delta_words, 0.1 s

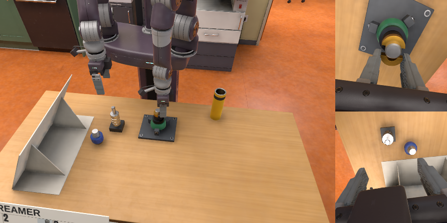R -256 610 758, 0 100 0, -3 0 -100, 94. L -17 774 762, 0 100 0, -5 0 100, 37. Base. Camera 893, 0 71 70, 100 -1 0

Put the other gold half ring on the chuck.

R right 0 L down 1 near 1 close 10
